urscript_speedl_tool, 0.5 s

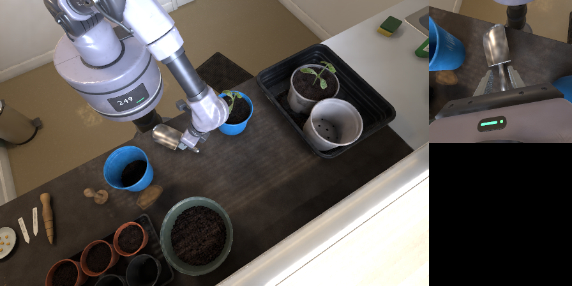R -132 738 332, -40 91 11, 45 9 89, 41. Camera 1712, -3 92 40, 100 4 0

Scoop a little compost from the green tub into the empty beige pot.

speedl(in_tool([-0.015, 0.002, 0.077, 0.00, 0.00, 0.00]), a=5)
rq_move(188)
